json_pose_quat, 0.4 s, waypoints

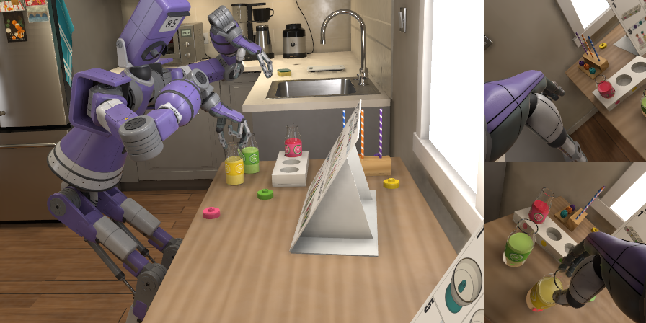R 448 -91 127, 0 0 -100, 94 34 0, 31, tips 15 22 124, 24 68 126, 6 68 125, -10 41 58. L 434 210 296, 0 0 -100, -100 0 0, 96, tips 15 12 123, 21 -106 124, 4 -106 125, -13 -107 122. Base. Camera 953 -1632 548, -29 92 -28, 96 28 -6
{"right": {"position": [0.448, -0.091, 0.127], "rotation": [0.001, -0.575, -0.818, 0.000], "gripper": 0.031, "thumb": [0.015, 0.022, 0.124], "index": [0.024, 0.068, 0.126], "middle": [0.006, 0.068, 0.125], "ring": [-0.010, 0.041, 0.058]}, "left": {"position": [0.434, 0.210, 0.296], "rotation": [0.001, -0.707, 0.707, 0.000], "gripper": 0.096, "thumb": [0.015, 0.012, 0.123], "index": [0.021, -0.106, 0.124], "middle": [0.004, -0.106, 0.125], "ring": [-0.013, -0.107, 0.122]}, "base": [0.000, 0.000, 0.000]}

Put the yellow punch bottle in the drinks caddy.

{"right": {"position": [0.450, -0.090, 0.160], "rotation": [0.000, -0.572, -0.820, 0.000], "gripper": 0.016, "thumb": [0.017, 0.047, 0.117], "index": [0.022, 0.054, 0.122], "middle": [0.005, 0.056, 0.121], "ring": [-0.010, 0.043, 0.056]}}
